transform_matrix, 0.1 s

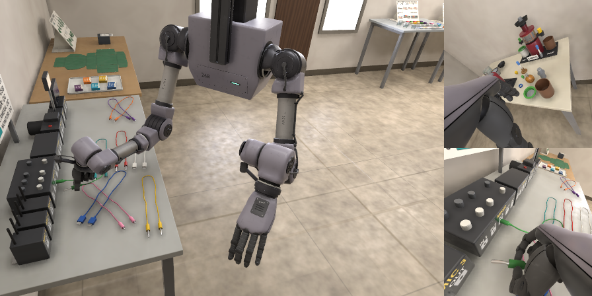R 497 -365 83, 38 -2 -92, -67 -70 -26, 2, tips 15 33 108, 22 55 109, 5 45 63, -12 43 56, -28 40 51. L 522 324 263, 0 0 -100, -100 0 0, 96, tips 15 12 123, 26 -106 124, 5 -106 125, -16 -106 122, -40 -102 103. Base. Camera 1014 476 897, -74 -36 -57, -47 88 6
right matrix: 0.639 -0.669 0.381 0.497 -0.717 -0.697 -0.022 -0.365 0.280 -0.259 -0.924 0.083; gripper: 0.002; thumb: 0.015 0.033 0.108; index: 0.022 0.055 0.109; middle: 0.005 0.045 0.063; ring: -0.012 0.043 0.056; little: -0.028 0.040 0.051
left matrix: 0.000 -1.000 0.002 0.522 -1.000 0.000 -0.001 0.324 0.001 -0.002 -1.000 0.263; gripper: 0.096; thumb: 0.015 0.012 0.123; index: 0.026 -0.106 0.124; middle: 0.005 -0.106 0.125; ring: -0.016 -0.106 0.122; little: -0.040 -0.102 0.103
base: 0.000 0.000 0.000

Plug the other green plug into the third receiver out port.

right matrix: 0.639 -0.668 0.382 0.496 -0.716 -0.698 -0.021 -0.368 0.281 -0.260 -0.924 0.083; gripper: 0.000; thumb: 0.017 0.041 0.104; index: 0.021 0.047 0.104; middle: 0.005 0.045 0.062; ring: -0.012 0.042 0.056; little: -0.027 0.040 0.051
left matrix: 0.001 -1.000 0.000 0.522 -1.000 -0.001 0.000 0.321 0.000 0.000 -1.000 0.262; index: 0.026 -0.105 0.124
base: -0.001 -0.001 -0.003
